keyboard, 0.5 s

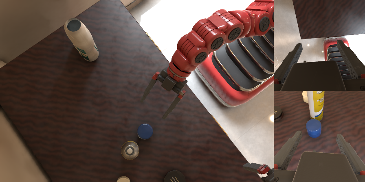R 63 914 99, -43 63 -64, -79 7 60, 80. L 321 748 -111, 0 100 0, -60 0 80, 80. Camera 1035, 1 99 16, 100 -1 0

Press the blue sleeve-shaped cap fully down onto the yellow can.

R> d10 f21 s15 i1 e2 j2
